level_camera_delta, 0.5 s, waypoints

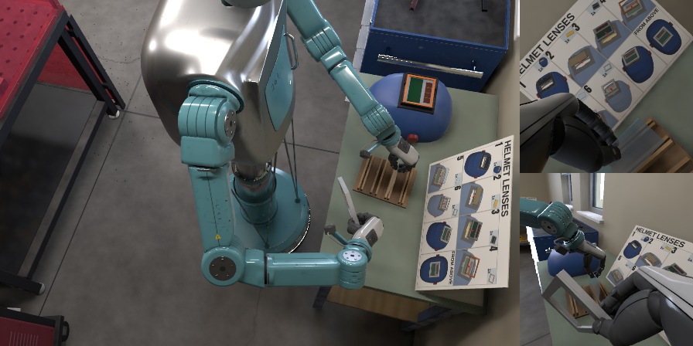R 186 1160 372, -25 81 53, 91 0 42, 0, tips 15 40 123, 21 52 125, 3 52 125. L 348 1274 573, 0 100 0, -93 0 38, 0, tips 15 -40 124, 21 -53 125, 4 -52 125. Base. Camera 2244, -5 91 40, 100 6 0

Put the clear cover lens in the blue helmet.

R500500500t505535480i498477488m502487493 L500478500500500500500t501489496i500507497m500505497
